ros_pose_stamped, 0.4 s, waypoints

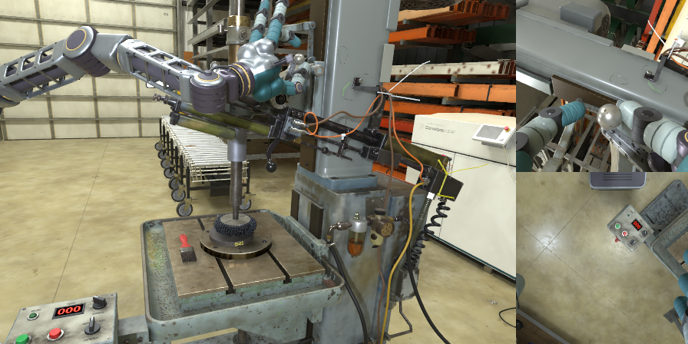R 549 -143 833, 0 0 -100, 0 100 0, 202, tips 0 -119 232, 37 116 235, 0 116 235, -37 116 235. L 1006 565 722, 29 91 30, 36 19 -91, 43, tips 0 37 232, 37 -161 209, 0 -34 235, -37 -164 207. Camera 1340 -416 648, -40 88 -26, 91 42 3
right_pose: {position: {x: 0.5487, y: -0.1430, z: 0.8335}, orientation: {x: 0.000, y: -1.000, z: 0.001, w: 0.002}}
right_gripper: {position: 0.2017}
right_thumb: {thumb_x: 0.0000, thumb_y: -0.1191, thumb_z: 0.2321}
right_index: {index_x: 0.0368, index_y: 0.1164, index_z: 0.2347}
right_middle: {middle_x: 0.0000, middle_y: 0.1164, middle_z: 0.2347}
right_ring: {ring_x: -0.0368, ring_y: 0.1164, ring_z: 0.2347}
left_pose: {position: {x: 1.0065, y: 0.5650, z: 0.7215}, orientation: {x: -0.592, y: 0.003, z: -0.238, w: 0.770}}
left_gripper: {position: 0.0429}
left_thumb: {thumb_x: 0.0000, thumb_y: 0.0368, thumb_z: 0.2319}
left_index: {index_x: 0.0368, index_y: -0.1615, index_z: 0.2092}
left_middle: {middle_x: 0.0000, middle_y: -0.0343, middle_z: 0.2348}
left_ring: {ring_x: -0.0368, ring_y: -0.1641, ring_z: 0.2068}

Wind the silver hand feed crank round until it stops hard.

right_pose: {position: {x: 0.5479, y: -0.1440, z: 0.8336}, orientation: {x: 0.000, y: -1.000, z: 0.001, w: 0.001}}
right_thumb: {thumb_x: 0.0000, thumb_y: -0.1190, thumb_z: 0.2321}
right_index: {index_x: 0.0368, index_y: 0.1163, index_z: 0.2347}
right_middle: {middle_x: 0.0000, middle_y: 0.1163, middle_z: 0.2347}
right_ring: {ring_x: -0.0368, ring_y: 0.1163, ring_z: 0.2347}
left_pose: {position: {x: 0.9904, y: 0.5482, z: 0.7311}, orientation: {x: -0.571, y: -0.018, z: -0.244, w: 0.784}}
left_gripper: {position: 0.0275}
left_thumb: {thumb_x: 0.0000, thumb_y: 0.0271, thumb_z: 0.2288}
left_index: {index_x: 0.0369, index_y: -0.1646, index_z: 0.2062}
left_ring: {ring_x: -0.0369, ring_y: -0.1643, ring_z: 0.2067}
